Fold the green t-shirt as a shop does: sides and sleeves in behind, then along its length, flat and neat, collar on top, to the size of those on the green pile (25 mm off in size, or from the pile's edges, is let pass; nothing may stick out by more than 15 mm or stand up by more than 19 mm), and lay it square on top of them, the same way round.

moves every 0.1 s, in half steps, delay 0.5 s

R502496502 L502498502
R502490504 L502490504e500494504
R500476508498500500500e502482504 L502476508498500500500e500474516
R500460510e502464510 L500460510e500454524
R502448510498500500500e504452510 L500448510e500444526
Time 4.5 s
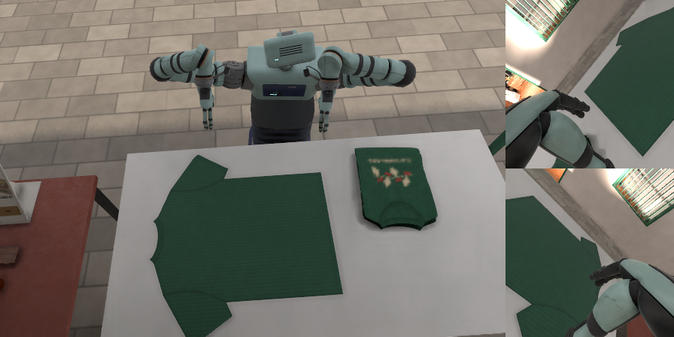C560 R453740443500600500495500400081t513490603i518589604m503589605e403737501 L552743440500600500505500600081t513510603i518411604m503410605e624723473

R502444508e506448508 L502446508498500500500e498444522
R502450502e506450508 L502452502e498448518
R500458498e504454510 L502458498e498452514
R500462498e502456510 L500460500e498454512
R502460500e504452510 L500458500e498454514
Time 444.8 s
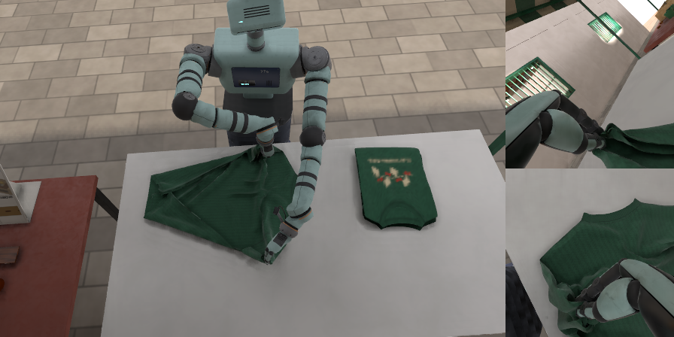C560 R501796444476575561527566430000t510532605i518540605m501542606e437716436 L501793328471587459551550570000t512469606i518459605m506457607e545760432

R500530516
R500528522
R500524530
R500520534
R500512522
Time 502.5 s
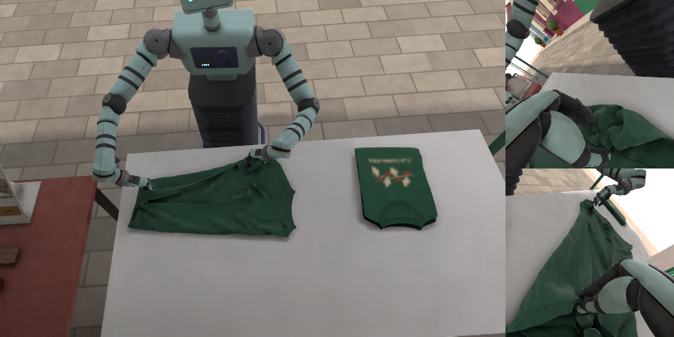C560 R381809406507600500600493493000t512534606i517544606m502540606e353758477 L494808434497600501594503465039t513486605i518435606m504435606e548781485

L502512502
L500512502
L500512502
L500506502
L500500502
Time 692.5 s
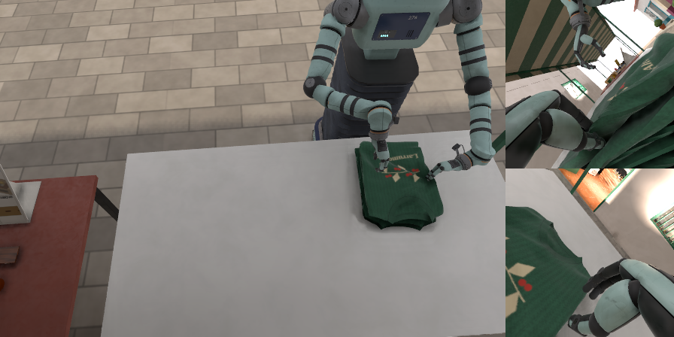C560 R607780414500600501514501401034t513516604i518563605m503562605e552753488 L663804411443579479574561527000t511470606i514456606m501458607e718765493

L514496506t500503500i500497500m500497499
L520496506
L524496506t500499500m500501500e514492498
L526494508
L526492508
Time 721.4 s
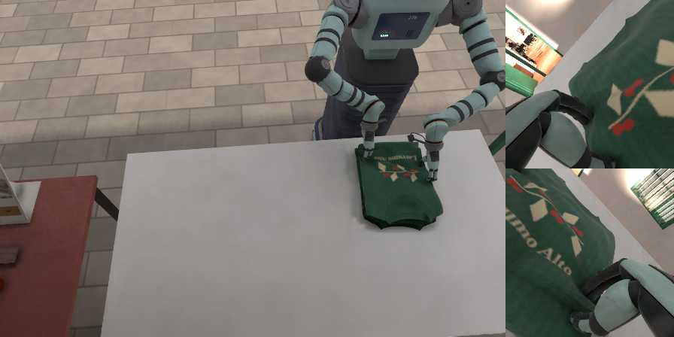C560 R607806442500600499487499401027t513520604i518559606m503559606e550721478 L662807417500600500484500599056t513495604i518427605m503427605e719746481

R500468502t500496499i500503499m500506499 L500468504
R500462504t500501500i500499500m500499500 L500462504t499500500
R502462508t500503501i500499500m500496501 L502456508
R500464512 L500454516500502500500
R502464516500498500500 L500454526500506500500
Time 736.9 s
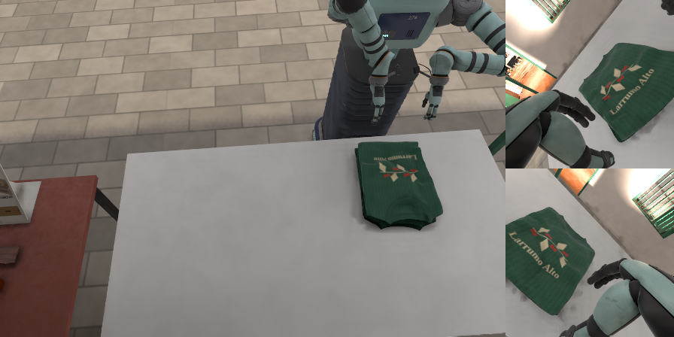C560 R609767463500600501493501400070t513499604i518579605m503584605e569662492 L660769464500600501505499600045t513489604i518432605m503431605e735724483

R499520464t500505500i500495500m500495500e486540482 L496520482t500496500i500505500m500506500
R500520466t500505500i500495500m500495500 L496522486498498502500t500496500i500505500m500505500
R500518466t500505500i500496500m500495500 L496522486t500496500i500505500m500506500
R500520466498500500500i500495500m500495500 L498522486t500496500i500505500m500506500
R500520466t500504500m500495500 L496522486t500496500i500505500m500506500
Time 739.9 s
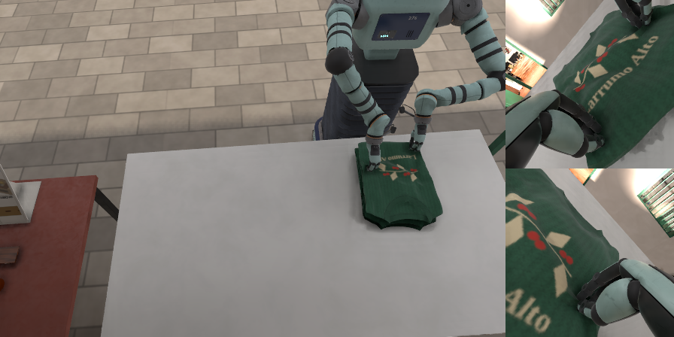C560 R609805425500600500493500400000t513536603i520543604m503544603e565708473 L656805448500600500501500600002t513468604i518453605m504453605e729749487

Rt501500500 L498502502t500501501
R498502502t501500500
R498504502
Rt501500500i500499499 L500502500m500499501
hold
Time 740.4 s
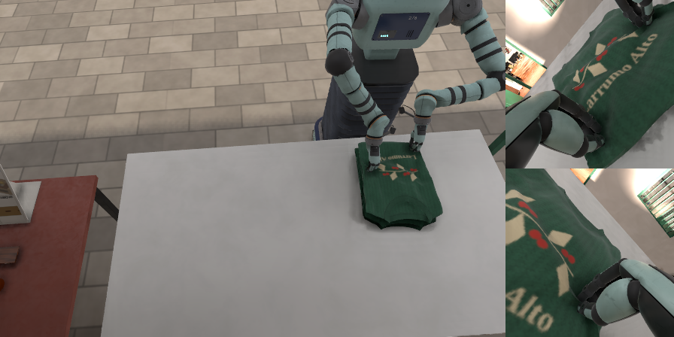C560 R609807425500600500493500400000t512535603i518544605m504544604e566709473 L656806448500600500501500600002t513468604i518453605m504453605e729750487

hold
Ri499499500 L500502502t499501500
R500504502
Rt501499500
hold
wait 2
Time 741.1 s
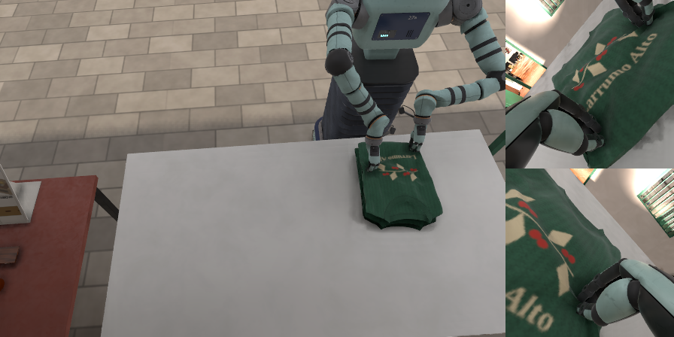C560 R609807425500600500493500400000t511533604i518544605m504544605e566709473 L656807448500600500501500600002t513468605i518453605m504453605e729750487

R498504504 Lt500501500
Rt502500501i500501500m500501501 Lt500506499i499495500m499494500
R498502504t501496501i500505501m500505501 L500500502t500508499i499494500m499492500
R498498502t501492501i500510501m500510501 L500496502t500509499i499493500m499491500
R498494502t501490500i500512500m500512500 L500490500t500508500i500494500m500493501
R500486502t501490501i500512500m500511501 L498484500t500506501i500495501
R500476502t501492500i500510499m500508500 L498476502t500497500i501502500m501500500
R500470502i500506500m500504500 L500468502t502482495i500512496m501507498
R500464504t500499500i500501500m499500500 L500464502t504469488i500521492m501512496
R500468504t500501500i500498500m500498500 L500468504t504469485i499520491m500512495
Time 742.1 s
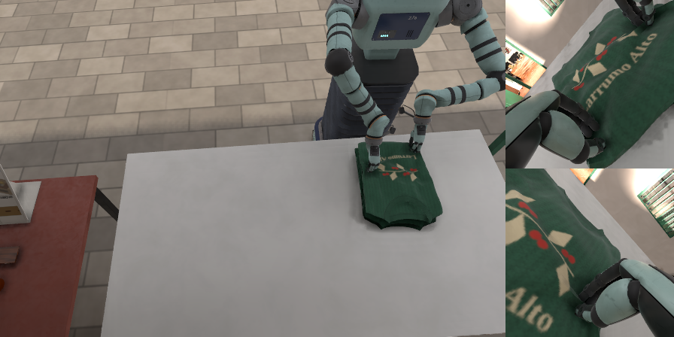C560 R609806425500600500494500400006t512529604i517548605m504549605e565709473 L656806448500600500501500600014t513474603i517448605m503447605e729750487

R498482502i500497500 Lt502482491i499512495m500507497
Lt500515505i499492502m500494503
Li500492503
Li500493502
hold
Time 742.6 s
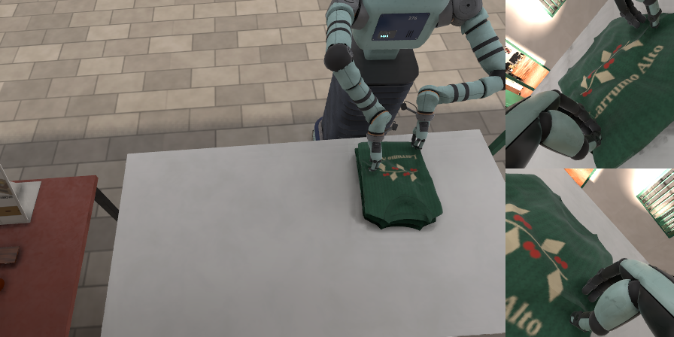C560 R609800425500600500493500400025t513521604i517559605m503558605e564704474 L656799448500600500501500600000t514461600i519456602m504452603e729747486

R500494504t500497500i500503500m500503500 L500494502t500504501i499497500m500497500
R500476510t500492500i500509500m500509500 L500480504t500508501i500492500m500492500
R500456518t500486500i500514500m500514500e494462508 L500466508t500513500i500487500m500487500
R500448524t500483500i500517500m500518500e494454510 L500460512t500517500i500483500m500483500
R500450528t500481500i500518500m500518500e492458512 L500458512t500519500i500482500m500482500e502488496
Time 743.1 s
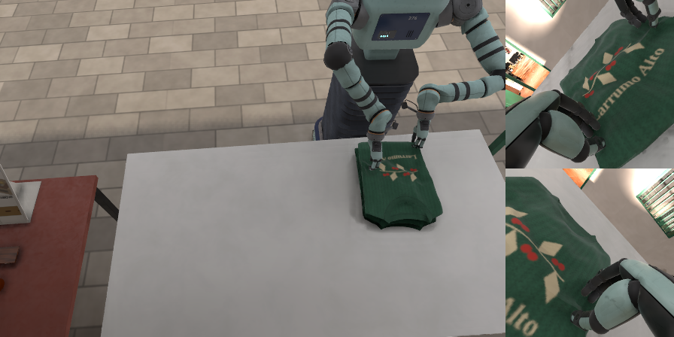C560 R609799425500600500493500400022t513522604i517556605m504556605e564703474 L656799448500600500501500600011t513472604i518448605m504449605e730747486

R500452534t500481499i500519500m500519500e490462512 L502458512t500519500i500482500m500481500e504474492
R499454536t500485498i500514499m500515500e488462514 L502460514500502498500t500519499i500482499m500481500
R497456538i500508499e488460516 L504460516t500515499i500486499m500485500
R497458542 L506460516500502500500
R499458544t500498500 L506460518
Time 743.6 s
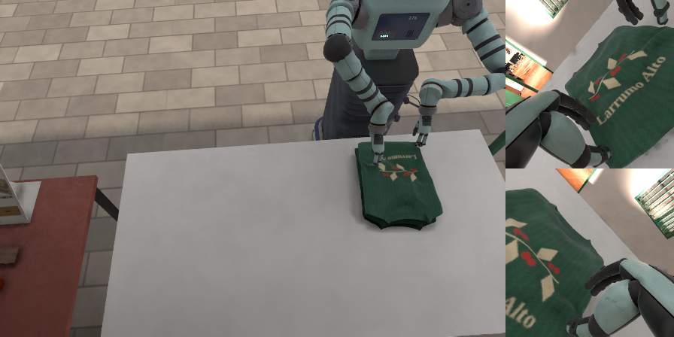C560 R609790429500600500493500400052t513508605i517572605m503572605e562696476 L656792449500600500501500600040t513487604i518434605m504434605e730744485

R499460546 L508460520502502500500
R497462546 L508460520t500501500
R497464546 L506462520500502498500
R499466546 L504462520
R499466546 L504462520500502500500
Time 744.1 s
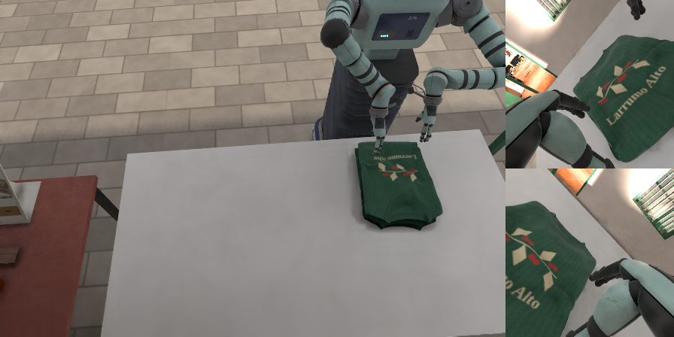C560 R609778439500600500493500400081t513490603i517588605m503589605e559685480 L657781453500600499503501600081t513510604i518411604m504411605e732737484

R499468548 L504464522
R501470550 L504464524
R501470550500500500500 L506464524
R499470550e502468522 L504464526502502500500
R499472552 L504464526
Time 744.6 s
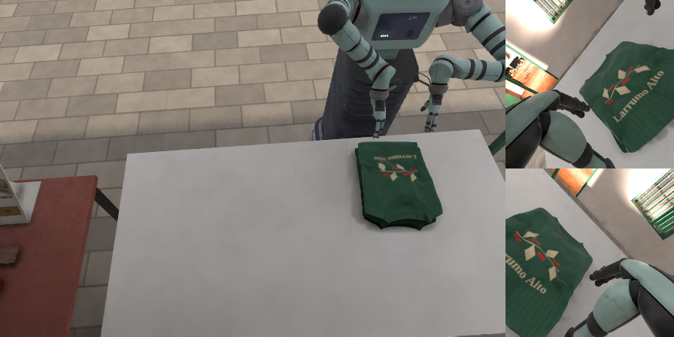C560 R609769451500600500494500400081t513489603i518589604m503589605e556676486 L659771458500600499505501600081t513511603i518411604m504411605e735730483

R499476552 L504466524
R500484534 L502478516
hold
R500498502
L498498502
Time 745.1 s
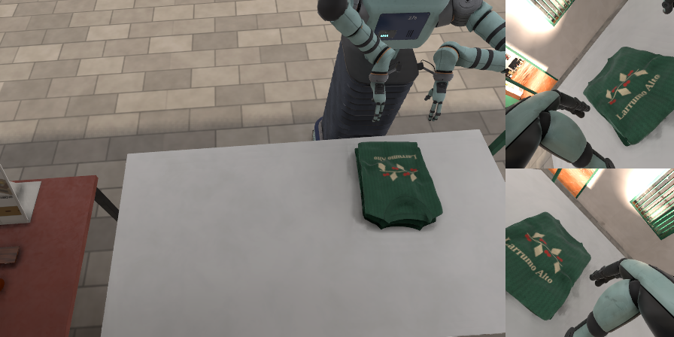C560 R609761464500600499494499400081t513490603i518589604m503589605e555668491 L661762464500600500506500600081t513511603i518411604m504411605e737721483

hold
R500498502 L500498502
R500506488500498500500 L498508488
R500518472 L496518472500502500500
R497526464500496500500 L495526464500504500500
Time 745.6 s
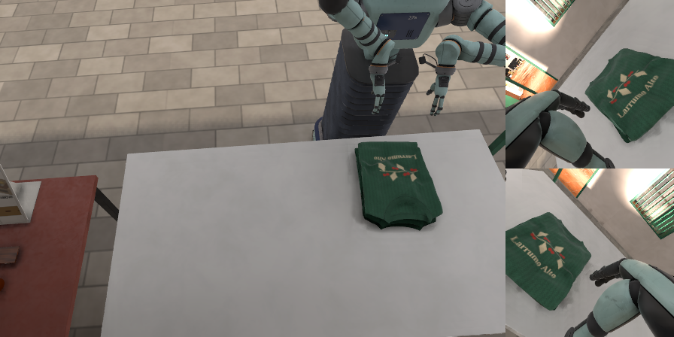C560 R609759470500600500493500400081t513490603i518589604m503589605e556664494 L661758466500600500506500600081t513511603i518411604m504411605e737717483

R497528464 L495528464
R500528466500496498500 L496526466498502500500
R500526468 L496526468498502500500
R500526468498496500500 L494528470498502500500
R500528468498496500500 L494528470498502500500
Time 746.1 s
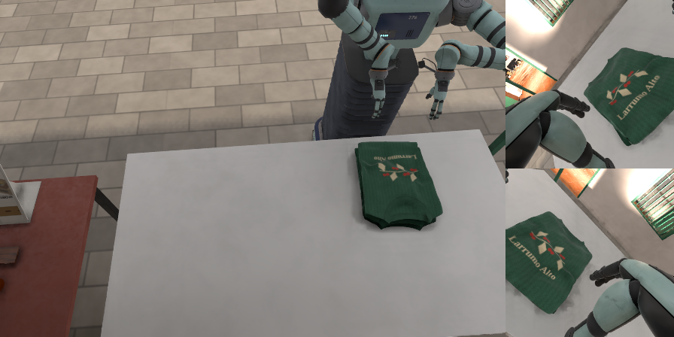C560 R609762466500600500495500400081t513490603i518589604m503589605e556666492 L661761462500600500507500600081t513511603i518411604m504411605e737720483

R500528470500496500500 L496530470498502500500
R500530470500496500500 L496530470
R502530470 L496530470500502500500e492532504
R502530470498496498500 L496530472500504500500
R500530472 L496530472
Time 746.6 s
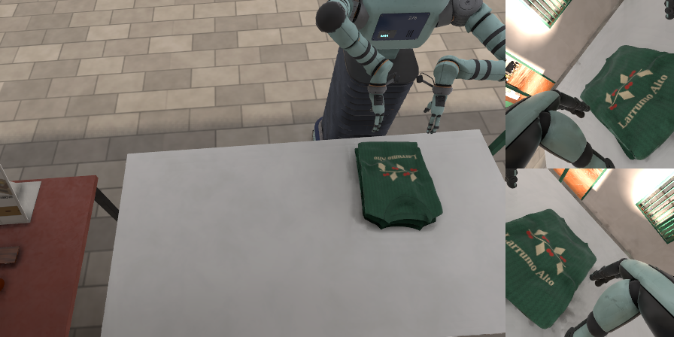C560 R608770456500600500499500400081t513490603i518589604m503589605e554675487 L659770452501600500509500600081t513511603i518411604m504411605e736728484

R500530472500496500500e510528486 L494530472498502502500
R502532472500496500500e514524486 L494530472
R502532472500496500500e508532486 L494532472500502500500
R502532472e506536486 L494534474500504500500
R502534474500498500500e508534486 L494534474
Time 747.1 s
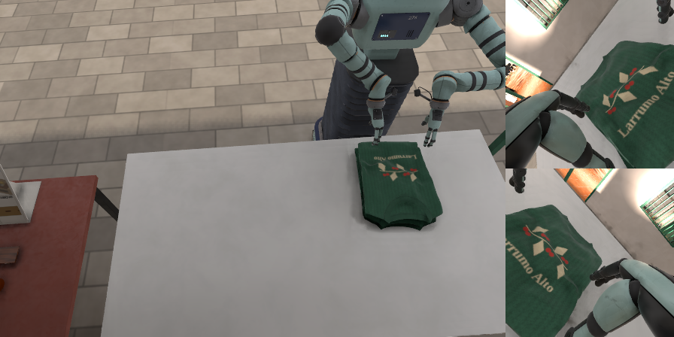C560 R609779447500600500502500400081t513490603i518589604m503589605e555683482 L658779443501600500512499599081t513511603i518411604m504411605e734736484

R502536478500496498500e510536488 L496536478500502500500e490512498
R500536480500496498500 L498536482500502500500e486520500
R500538484 L498538484
R500540488 L498540488
R500540494 L498540496
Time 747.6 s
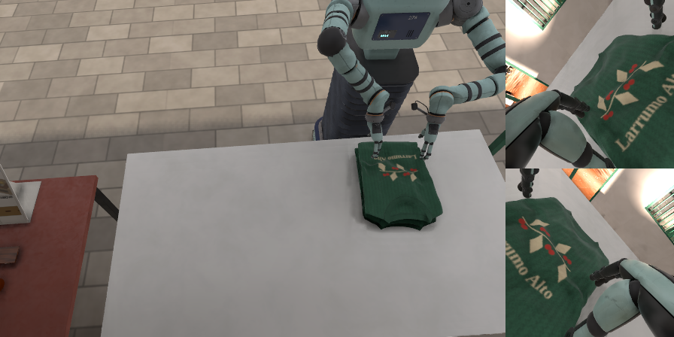C560 R609789438500600501505501400081t513490603i518589604m503589605e557691478 L656789435501600501514499599081t513511603i518411604m504411605e730741484

R500540500 L500540500
R500526504 L500526502
hold
hold
hold
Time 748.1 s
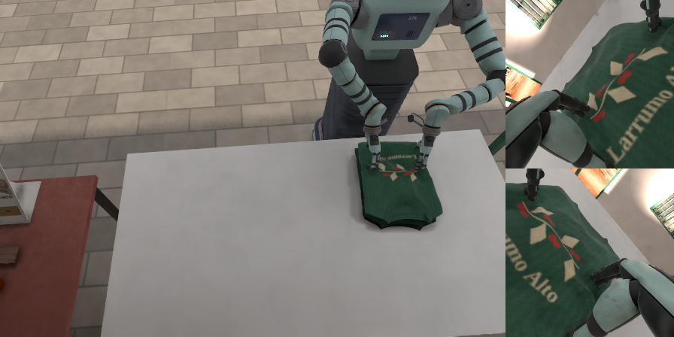C560 R609801433500600502507502400081t513490603i518589604m503589605e559701475 L655801430501600501515499599081t513511603i518411604m504411605e726747485

hold
hold
R498498502 L500498502
R498500502 L500500502
R500502502 L500502502
R500502502
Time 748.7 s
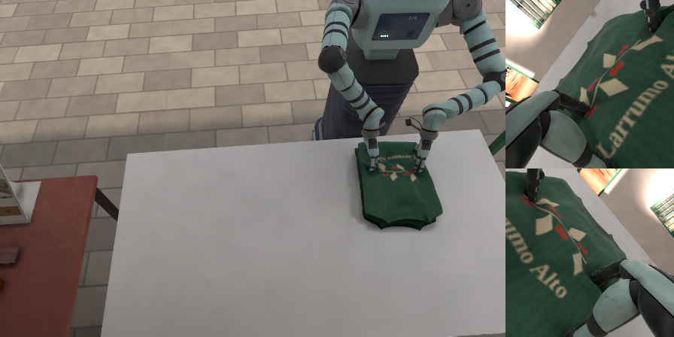C560 R609805433501600502507502400081t513490603i518589604m503590605e559707475 L655806430501600501515499599081t513511603i518411604m504410605e725750486

R500502502 L500500502
R500502502 L500500502
L500500502
L500500502m499500500
R500500502
R500502502
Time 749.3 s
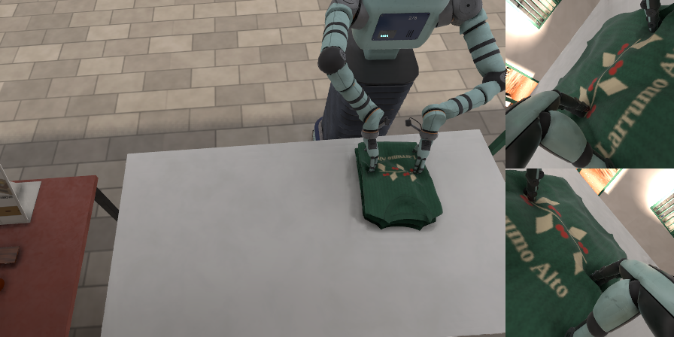C560 R609806433501600502507502400081t513490603i518589604m503590605e559708475 L655806430501600501515499599081t513511603i518411604m504410605e725751486

Ri501500500
Rm500499501
hold
hold
R500500504 L500500504m500501501
R500500508 L500500506
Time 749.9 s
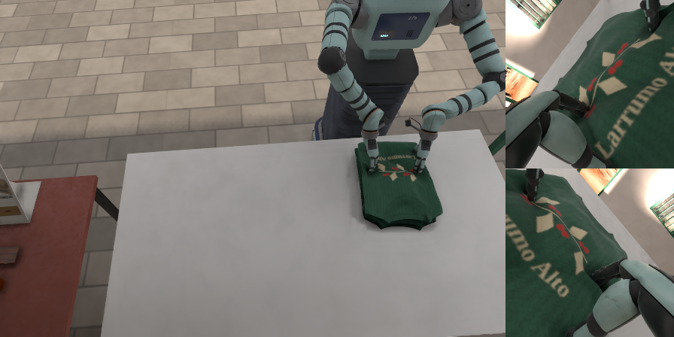C560 R609807433501600501507501400081t513490603i518589604m503590605e559708475 L655807430501600501515499599081t513511603i518411604m503410605e725751486

R498500510i500501500 L500498508
R498500510 L500498510
R500500510t500499500m500497501 L500500510
R500500510m500496501 L500500510m500503500
R500500510500500500500m500495501 L500498510
R500500512m500494500 L498498510m501504500
R498500512 L498500510500500500500
R498500510i499499500m500494500 L500500510
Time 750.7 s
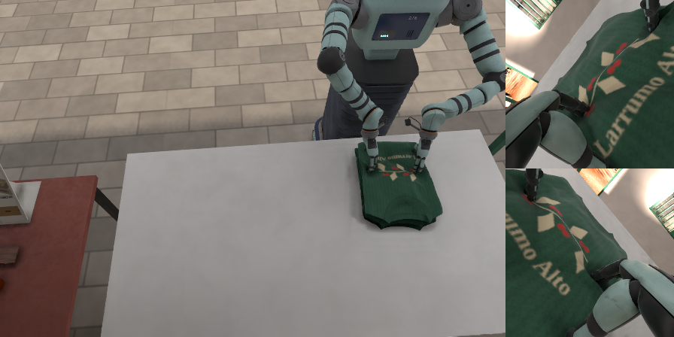C560 R609807434501600501507501400081t513490603i518590604m503592605e559708475 L655807431501600501515499599081t513510603i518411604m503409605e726751487

R500500510 L500498508
R500500510 L500498508t500501500
R498500510 L500498510m500502501
R498498510500500500500i500499501m501496502 L500498510
R498498510 L498498510
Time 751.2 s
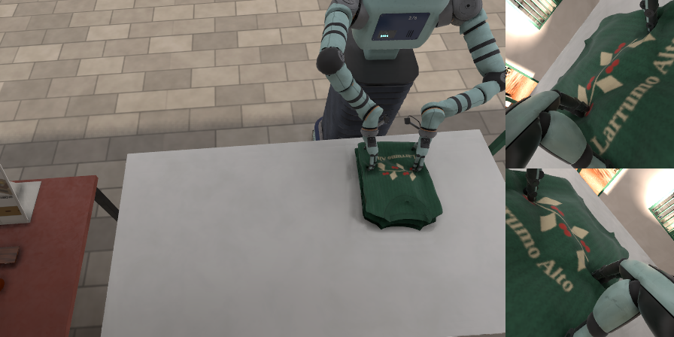C560 R609807436500600500507500400081t513489603i518590604m503590605e558709475 L655807433501600500515500599081t513510603i518411604m504410605e726752487

R500500510 L498498508
R500500508m500496501 L500498506m499503501
hold
Lt501502499
Ri501499500 L500500502498500500500m500502500
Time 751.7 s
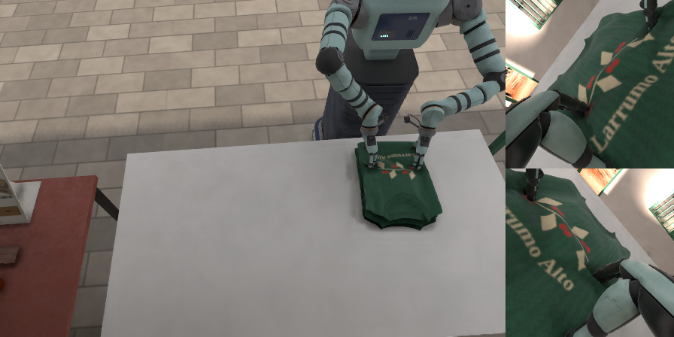C560 R609807438500600500507500400081t513489603i517590604m503589605e558709475 L656807435501600500515500599081t513510603i518411604m504410605e727752488

hold
hold
Rm500496500
Lt500499500
hold
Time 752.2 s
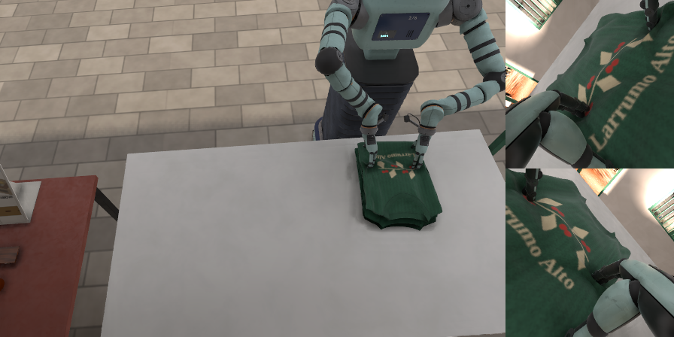C560 R609807438501600500507500400081t513489603i517589604m504590606e557709475 L656807436501600500515500599081t513510603i518411604m503411606e727752488

hold
Lt500498501
Rt501500500i500499500
Ri500497501m499496501 Lt500497501
Rt500501500i500496501
R500498504i500495501 L500496502t501497500
R500492504i499495501 L500490502
R500486504i499496501m500497501 L500484502
R500478504i499496501 L500478502t500499500
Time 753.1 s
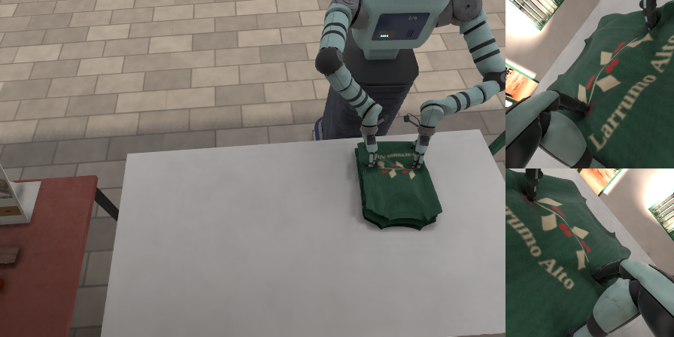C560 R609807438501600500507500400081t513489603i518588604m504589605e557709475 L656807436501600499515500599081t513509603i518411604m504411605e727753488

R500466506t500499500i500496501 L500466504t499503500m500499500
R500446512i500503500m500502500e500454506 L500444512t499504500
R500432518i501507499m500503499 L500432520e512466490
R500436526500502502500i501508498 L502436526502498500500
R498444532500506502500 L504444532502496500500
R497454540500506502500 L507452538500494500500
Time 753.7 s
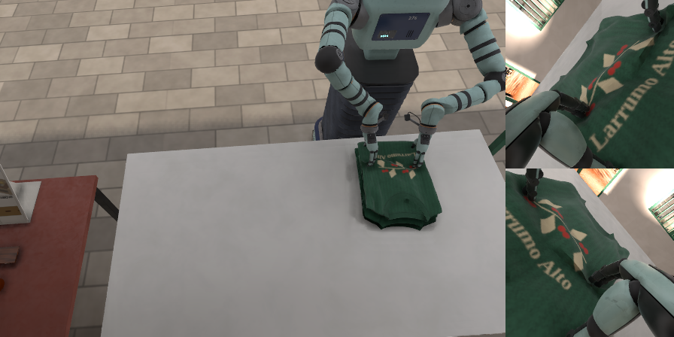C560 R609804439501600500507500400081t513490603i517582605m503587606e557707475 L656804436501600499515500599081t514506603i518411604m503412606e728751488

R497454542500506500500 L509452540500494500500
R499454544500506500500 L511454542502496500500
R499454544500506500500 L511454544502496500500
R501454544502506502500 L509452544502496500500
R499454542502506502500e506456518 L507452542502496500500
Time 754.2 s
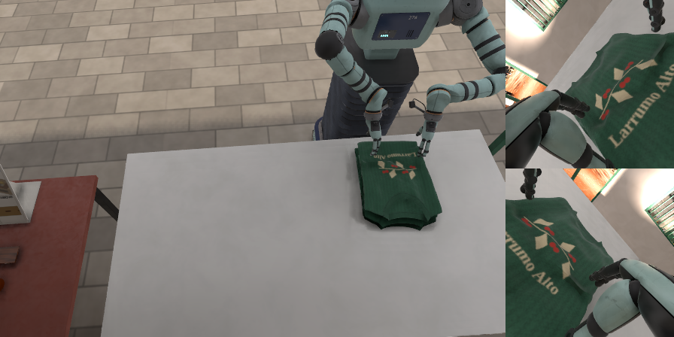C560 R609789444500600500505500400081t513489603i518587605m503589605e555694478 L656789441500600500514500599081t513511603i518411604m503411606e731744486

R499452540e504454522 L505452540
R499452540500504500500 L505452538500498498500
R499450538500504500500 L505450536
R499452538502504500500 L505450538502498500500
R501452538502504500500 L505450540
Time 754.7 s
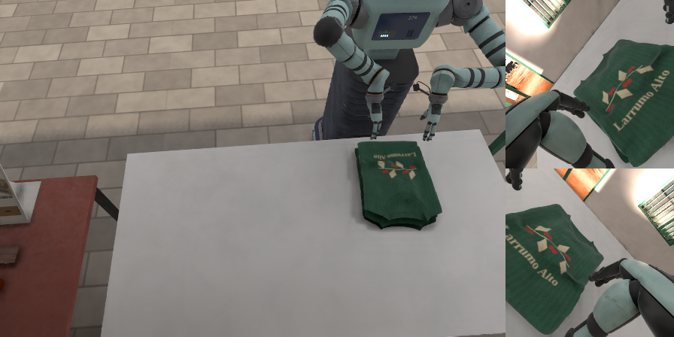C560 R609777456500600500500500400081t513489603i518586605m503589605e554683483 L659777452500600500509500600081t513510603i518411604m503411606e736738486

R500456534500504502500 L502456534
R500474520 L500474520
L500490506
hold
hold
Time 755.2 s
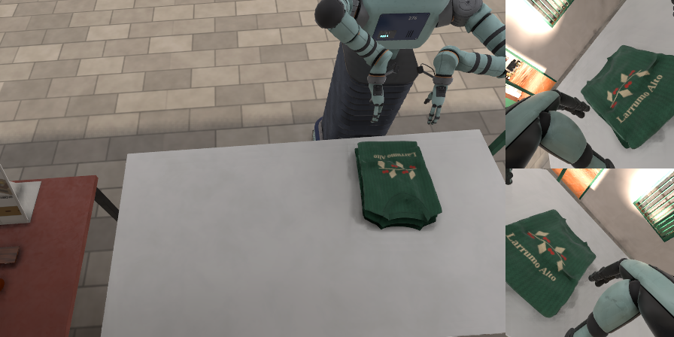C560 R608764466500600500496500400081t513489603i518586605m503589605e553671489 L661764462500600500507500600081t513510603i518411604m503411606e737727484

hold
R498498474 L500498476
R495500446500498498500 L501500448
R495502434500496498500 L503502434498502500500
R495502432500496500500 L503502432
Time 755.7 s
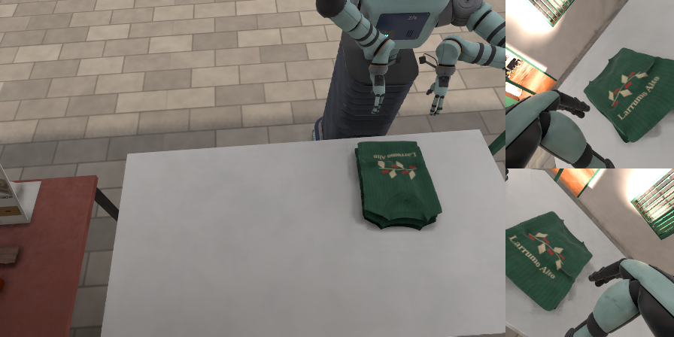C560 R609759470499600500494500400081t513489603i518586605m503589605e554666493 L661759467500600501507499600081t513510603i518411604m503411606e737721483

R495500434500496500500 L505502434498502500500
R495500438498496500500 L505500434498502500500
R495500438498496500500 L503500436498502500500
R495500436498496498500e504516488 L503500436498502500500e484524496
R495500436498496498500e506518486 L503500434498502500500
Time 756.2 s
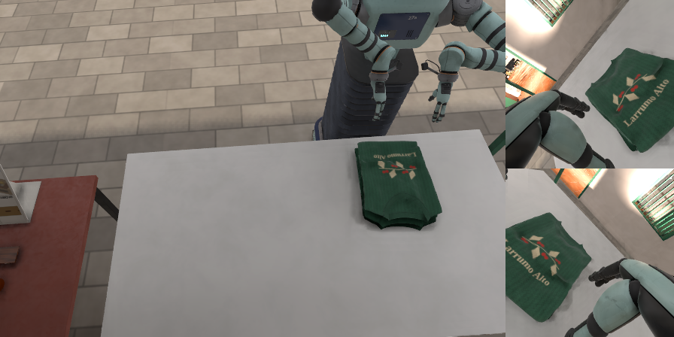C560 R608759460500600501496501400081t513489603i518586605m503589605e551670492 L661759457500600501508499600081t513510603i518411604m503411606e738724484

R497500436498496500500e508520484 L503502434498502500500
R497502434 L503502436498502500500
R495500434498496498500 L505500434498502500500
R495500436 L505502436498502500500
R495498436498496500500 L503500436496502500500
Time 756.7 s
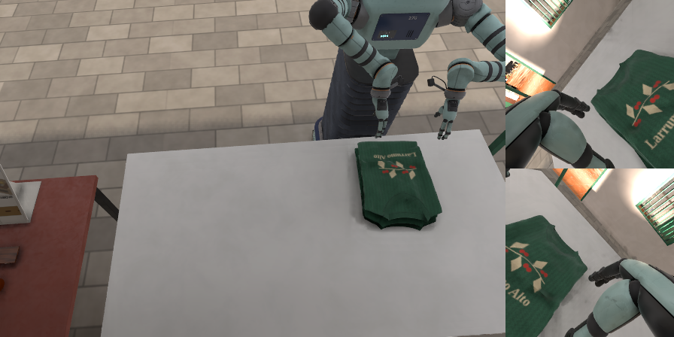C560 R606760442500600501499501400081t513489603i518586605m503589605e549674489 L662760438500600501510499600081t513510603i518411604m503411606e735729483

R497500438498496500500 L503500436496502500500
R497500436498496500500 L503500434498502500500
R497500436 L503500434498502500500
R495502436498496498500 L505500434496502500500
R497502436 L505500436496502500500
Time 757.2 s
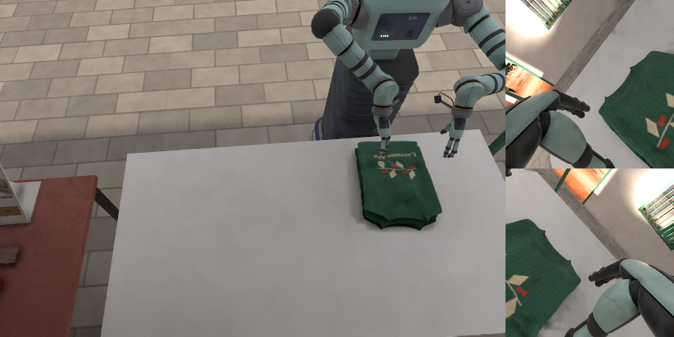C560 R605761423500600501503501400081t513489603i518586605m503589605e552680485 L663761420500600502512498599081t513510603i518411604m503411606e729731480

R497500436498496500500 L503500436498502500500
R497498436498496500500 L503500436498502500500
R497500436498496500500 L503498436
R497500440 L503498440496502500500
R497500446498498500500 L503500444
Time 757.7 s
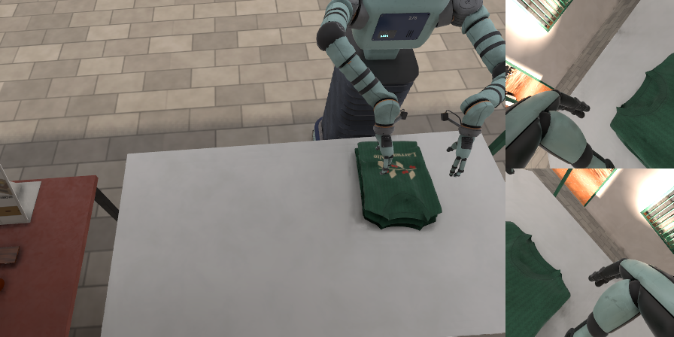C560 R604762405500600501506501400081t513489603i518586605m503589605e556689480 L664762401500600501514499599081t513510603i518411604m503411606e719730476

R497500464498498500500 L503498462
L502498488498500498500
L500496504
R502496506
L502494508498500500500
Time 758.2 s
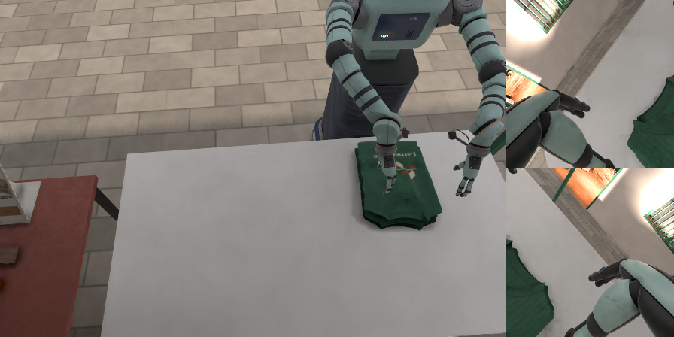C560 R602763386500600501510501400081t513489603i518586605m503589605e566702474 L664763383500600501516499599081t513510603i518411604m503411606e702725472

Ri500501500m500499500 L502496508
R504498518500498500500t500505501i500496500m500495500 L498498520t500495501i500505501m500504500
R507500540e468468506 L495500542500502500500
R509500556500496500500t500506501i500496500m500495500e462454511 L495500560500504500500t500496501i500505501m500504500
R511500566500496500500t500507500i500496500m500495500e462456515 L493502570500506502500t500494500i500505500m500504500
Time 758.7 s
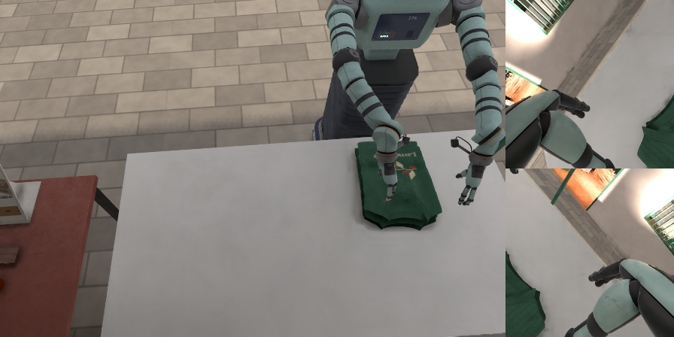C560 R602763381500600500511500401081t513489603i518586605m503589605e572708472 L664763377500600500516500599081t513510603i518411604m503411606e690720471

R513504570500496498500t500506500i500495500m500495500 L491506572t500494500i500505500m500504500
R513506568500496498500t500505500i500495500m500495500 L489508568502504500500i500504500m500504500
R511510564502496500500t500506500i500495500m500495500 L487510566502506500500t500495500i500504500m500504500
R511510562502496500500t500506500i500495500m500495500 L487512564t500494500i500504500m500505500e538514515
R511512562502496500500t500506500i500495500m500495500 L489512564502504500500t500494500i500504500m500505500
